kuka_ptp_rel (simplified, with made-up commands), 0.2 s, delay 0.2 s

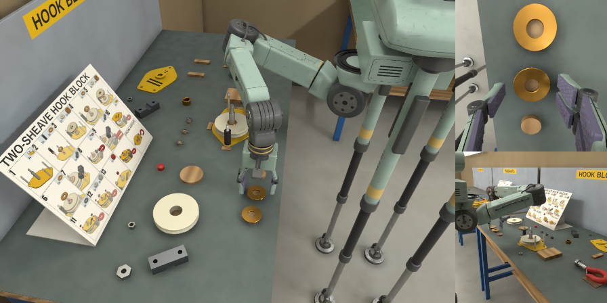R joints 19 106 -82 131 -73 86 22, 457 268 878, 0 0 -100, 100 0 0, 70. Torso joints 619. Base. Camera 421 901 1603, 13 -72 -68, -98 -18 0

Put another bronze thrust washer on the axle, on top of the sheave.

PTP_REL {A1 0.01, A2 -0.04, A3 -0.13, A4 0.11, A5 -0.12, A6 -0.10, A7 0.07}
